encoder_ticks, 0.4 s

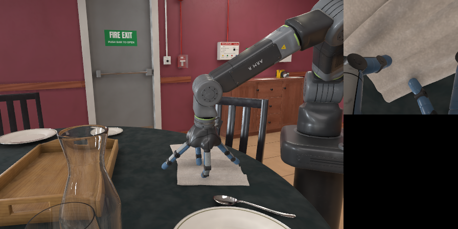R joints -91 50 -54 98 -147 -56 85, 371 349 31, 11 -18 -98, -51 84 -21, 43, tips 0 -30 146, 112 0 131, 0 29 146, -114 0 129. Camera 173 1019 347, 39 -90 -21, -92 -40 -2
1017,2613,1429,3162,373,1406,3019,43,0,-30,146,112,0,131,0,29,146,-114,0,129

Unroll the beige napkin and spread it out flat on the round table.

1014,2625,1438,3167,384,1422,3024,44,0,-30,146,115,0,129,0,30,146,-115,0,129
